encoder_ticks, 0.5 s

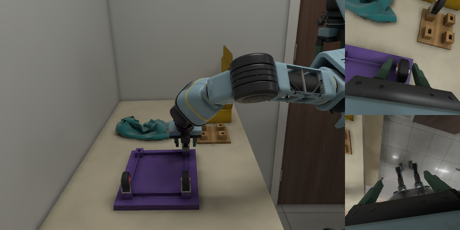R joints 132 3 -58 110 -65 115 -64, 299 12 319, 0 0 -100, 0 -100 0, 110. L joints 57 111 -59 105 -48 33 -51, 401 574 63, 48 -23 -85, -43 -90 0, 53. Torso joints 370. Base. Camera -468 979 581, 85 -35 -39, -40 -92 -5
3546,2085,1388,3303,1304,3357,1320,110,2701,3316,1382,3238,1506,2425,1468,53,370,0,0,2048

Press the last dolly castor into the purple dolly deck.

3546,2085,1387,3301,1303,3357,1318,110,2602,3355,1596,3256,1449,2529,1625,53,370,0,0,2048
